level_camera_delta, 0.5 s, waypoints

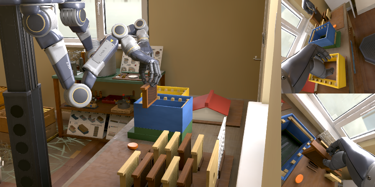R 30 333 1262, 2 97 -25, 95 -10 -30, 13, tips 15 32 124, 21 59 126, 4 61 125, -13 60 122, -27 57 109. L 2 363 1705, 0 100 -1, -14 1 99, 29, tips 15 -25 124, 21 -69 126, 4 -69 126, -12 -69 121, -28 -71 109. Base. Camera 605, -1 28 96, 100 2 0

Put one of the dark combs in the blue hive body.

R518498585500500500487t500516495i500490497m501497499r501498499l500500500 L500500500500500500499t500500500i500500500m500500500r500500500l500500500 B500500500
